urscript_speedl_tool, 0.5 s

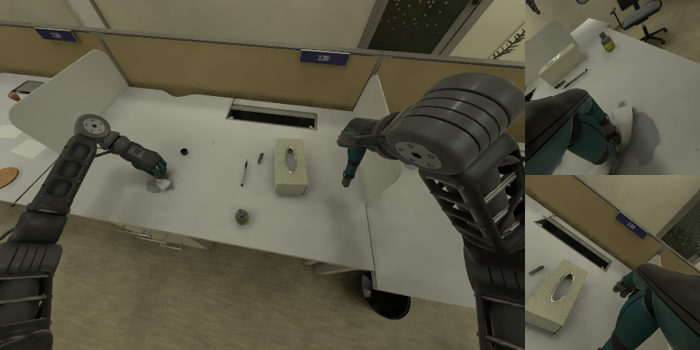R 186 319 238, 0 100 0, 18 0 98, 96, tips 15 -12 123, 21 106 124, 4 106 125, -13 107 122. L -389 555 341, 0 100 0, -98 0 18, 0, tips 15 -38 125, 21 -51 126, 3 -49 125, -12 -47 122. Base. Head 10 58. Camera 1320, 0 85 52, 100 0 0

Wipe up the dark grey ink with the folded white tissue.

speedl(in_tool([0.000, 0.000, 0.000, 0.00, 0.00, 0.00]), a=5) # right
rq_move(0) # right
set_thumb([0.000, 0.000, 0.000]) # right
set_index([0.000, 0.000, 0.000]) # right
set_middle([0.000, 0.000, 0.000]) # right
set_ring([0.000, 0.000, 0.000]) # right
speedl(in_tool([0.001, 0.014, 0.000, 0.00, 0.00, 0.00]), a=5) # left
rq_move(255) # left
set_thumb([0.000, 0.000, 0.000]) # left
set_index([0.000, 0.000, 0.000]) # left
set_middle([0.000, 0.000, 0.000]) # left
set_ring([0.000, 0.000, 0.000]) # left
set_base([0.000, 0.000, 0.000])
set_head([0.00, 0.00])
